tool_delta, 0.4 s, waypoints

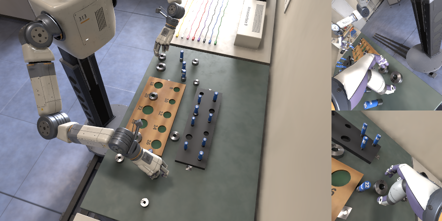R -51 960 389, 0 100 0, 94 0 -35, 73, tips 15 3 124, 24 90 125, 6 92 125, -10 40 66, -21 39 60. L -22 946 1069, 0 100 -1, 59 0 81, 65, tips 15 -7 124, 24 -87 125, 6 -87 126, -10 -40 66, -21 -39 59. Camera 1009, 0 82 58, 100 0 0

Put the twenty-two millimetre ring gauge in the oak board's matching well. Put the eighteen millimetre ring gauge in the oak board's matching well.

R500500500500500500500t500500500i500500500m500500500r500500500l500500500 L504505514499501503501t500500500i500500500r500500500l499500500
